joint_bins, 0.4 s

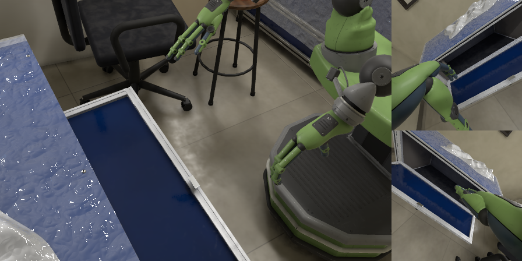R joints 4 4 -2 129 133 -13 -155, 530 -299 834, -1 0 -100, 99 10 -1, 31, tips 62 122 85, 27 162 112, 4 174 119. L joints -15 14 0 121 112 -27 -114, 578 161 858, 0 0 -100, -100 0 0, 118, tips 15 27 141, 23 -110 144, 6 -110 144. Torso joints 280. Camera 1079 485 1574, -36 -54 -76, -86 51 5

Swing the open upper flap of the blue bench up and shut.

192 144 171 133 148 154 74 67 128 128 128 128 128 128 128 128 128 128 128 128 128 128 128 128 255 128 128 128 128 128 128 128 128 128 128
